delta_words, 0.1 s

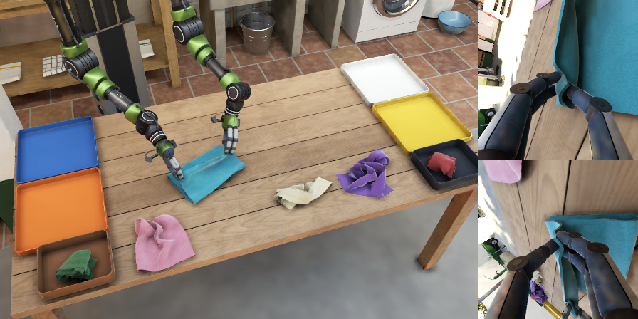R -234 1306 1100, 43 81 -41, -41 58 71, 0, tips 0 -7 147, 12 5 147, -12 5 148. L -49 1305 1229, -6 57 -82, -42 73 54, 0, tips 0 8 147, 12 -4 148, -12 -6 148. Base. Camera 1393, 0 74 67, 100 0 0

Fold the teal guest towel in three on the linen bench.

R left 16 down 14 away 19 tipnear 2 tipright 2t500512495i500492496m500491496 L left 15 down 14 away 18 tipnear 1 cw 2t500488495i500510496m500509496 B500500500
